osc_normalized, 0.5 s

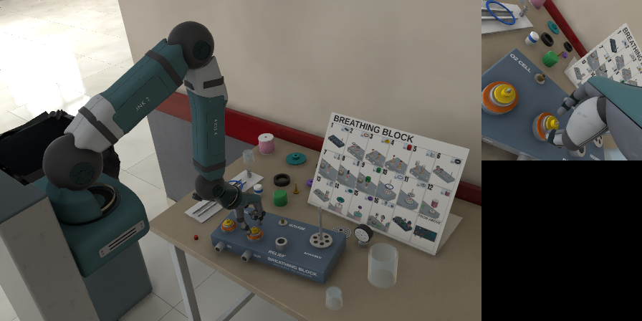R 455 -84 91, 0 -16 -99, 100 -2 0, 17, tips 15 24 124, 15 69 125, 6 44 71. Base. Camera -282 -839 996, 58 61 -54, 66 -74 -12

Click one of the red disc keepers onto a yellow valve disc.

[-0.005, 0.003, 0.083, 0.000, 0.000, 0.000, 0.64, 0.000, 0.000, 0.000, 0.000, 0.000, 0.000, 0.002, -0.002, 0.018, 0.000, 0.000, 0.000]
